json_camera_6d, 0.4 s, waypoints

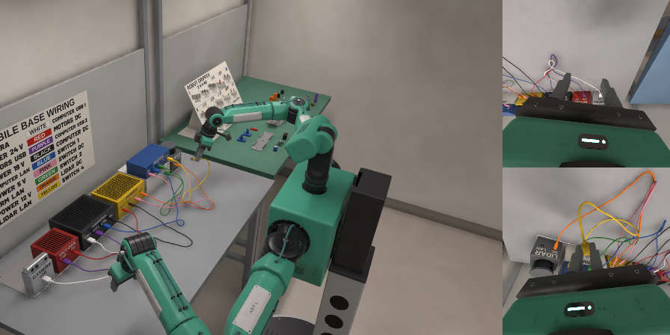R -239 -45 1958, -41 81 42, 22 53 -82, 14. L -371 333 1299, -38 59 71, -68 34 -65, 59. Base. Camera 1178, 9 -84 -53
{"right": {"position": [-0.239, -0.045, 1.958], "rotation": [0.885, 0.239, 0.399, 0.224, 0.534, -0.815], "gripper": 0.014}, "left": {"position": [-0.371, 0.333, 1.299], "rotation": [0.626, 0.729, -0.277, -0.681, 0.339, -0.649], "gripper": 0.059}, "base": [0.000, 0.000, 0.000]}

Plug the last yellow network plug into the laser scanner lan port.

{"right": {"position": [-0.264, -0.037, 2.066], "rotation": [0.862, 0.506, -0.019, -0.304, 0.488, -0.818], "gripper": 0.000}, "left": {"position": [-0.372, 0.334, 1.299], "rotation": [0.626, 0.729, -0.277, -0.681, 0.338, -0.650], "gripper": 0.059}, "base": [0.000, 0.000, 0.000]}
